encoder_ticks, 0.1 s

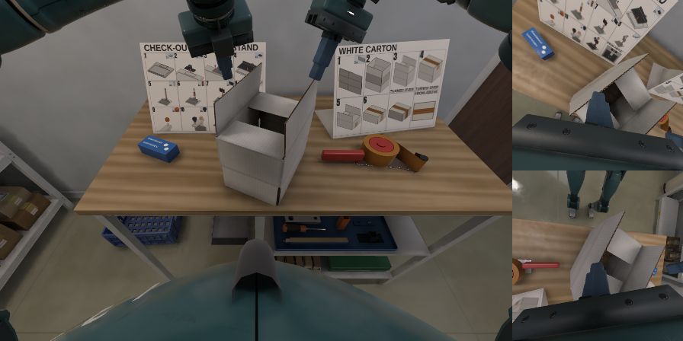R joints 110 17 -103 43 -49 104 13, 555 -125 1163, -27 29 -92, -26 90 36, 0. L joints 105 22 -85 85 82 -90 80, 558 63 1164, 41 -3 -91, 26 -95 14, 0. Torso joints 430. Base. Head 0 48. Camera 108 1 1356, 67 0 -74, 0 -100 0
3296,2236,872,2542,1496,3234,2191,0,3248,2297,1086,3017,2987,1021,2961,0,430,0,0,2048,2049,2595

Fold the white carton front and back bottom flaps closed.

3302,2319,883,2654,1524,3176,2298,0,3227,2331,1097,3019,2959,1087,2853,0,430,0,0,2048,2049,2594
